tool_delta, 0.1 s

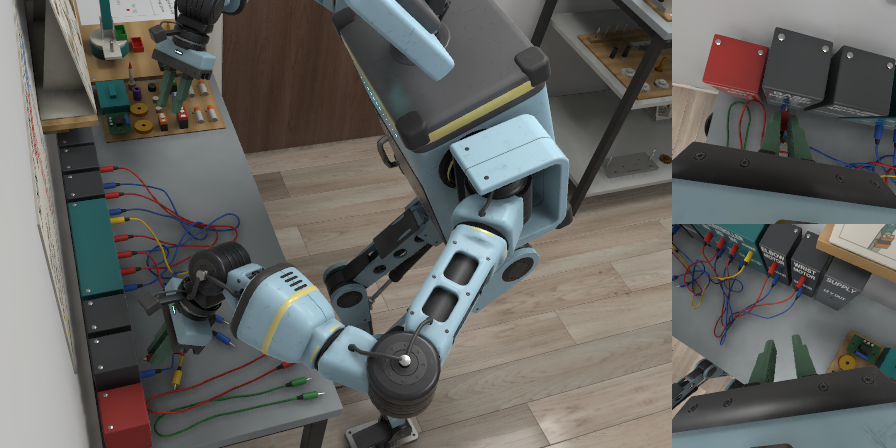R -216 926 1168, -25 86 -44, -87 -1 48, 23. L -159 1023 652, -45 87 -18, -34 2 94, 11. Base. Camera 1110, 9 72 69, 99 -13 0

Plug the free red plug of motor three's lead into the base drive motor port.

R500500500 L506500503500500500490
